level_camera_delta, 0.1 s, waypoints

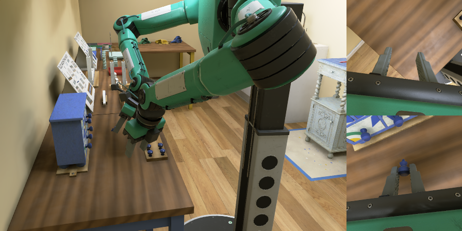R -221 518 1101, -51 86 -4, 0 4 100, 20. L -106 440 789, -31 90 29, 68 0 73, 46. Base. Camera 625, 0 39 92, 100 -1 0

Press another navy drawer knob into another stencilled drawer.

R475490490500488522490 L500500500500499500500 B500500500
